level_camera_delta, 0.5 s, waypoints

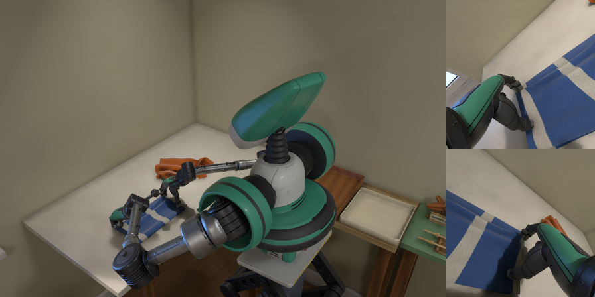R -227 1054 1334, -3 100 3, -71 -4 71, 80, tips 16 -2 124, 24 93 125, 6 93 125, -10 40 66, -21 39 60. L -379 1054 1152, -3 100 3, 79 4 -61, 74, tips 16 -2 124, 24 -90 125, 7 -91 125, -10 -40 66, -21 -39 59. Base. Camera 1072, 0 51 86, 100 0 0

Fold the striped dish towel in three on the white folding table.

R497502503500500500510t500494500i500503500m500504500r500500500l500500500 L498502502500500500507t501504500i500498500m500497500l500500500 B500500500
